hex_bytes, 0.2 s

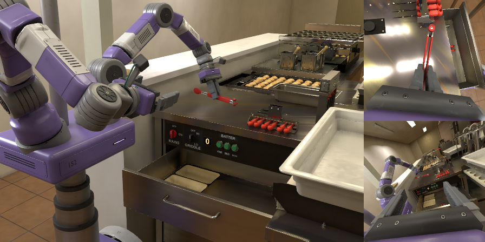R -60 216 849, 42 7 90, 87 25 -43, 94. L 162 428 1575, 31 87 -38, -77 0 -63, 12. Camera 831, 0 33 94, 100 -1 0

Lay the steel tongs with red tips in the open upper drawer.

8008007FF8008008000008AF82F770800800800EDB
